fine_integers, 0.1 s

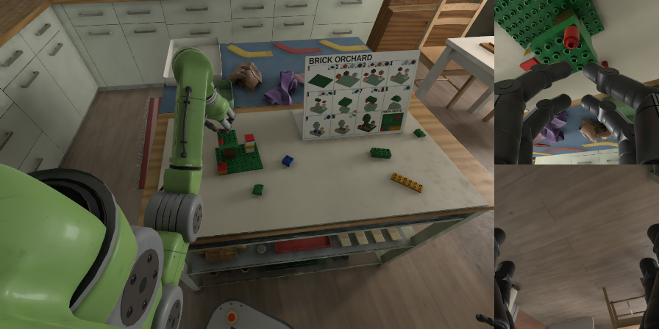R 306 -528 824, 3 -21 -98, 99 12 0, 126, tips 18 -74 147, 18 74 147, -18 74 147, -18 -74 147. L 558 320 1030, 37 3 -93, -6 100 0, 10, tips 18 13 146, 18 -12 146, -18 -13 147, -18 13 147. Base. Head 24 52. Camera 100 29 1513, 56 25 -79, 40 -92 0
30573,-52786,82384,19708,22300,-2024,12610,1842,-7385,14667,1842,7369,14672,-1842,7369,14672,-1842,-7369,14672,55776,32040,102961,-777,27625,213,965,1828,1317,14649,1842,-1248,14633,-1842,-1268,14667,-1842,1264,14658,0,0,0,4110,9086

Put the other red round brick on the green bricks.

30618,-52784,82372,19705,22295,-2028,12610,1842,-7381,14669,1842,7362,14675,-1842,7362,14675,-1842,-7362,14675,59581,34349,102696,444,28028,33,2345,1828,1953,14647,1842,-1957,14687,-1842,-2050,14671,-1842,2038,14666,-20,7,-1,4129,9086
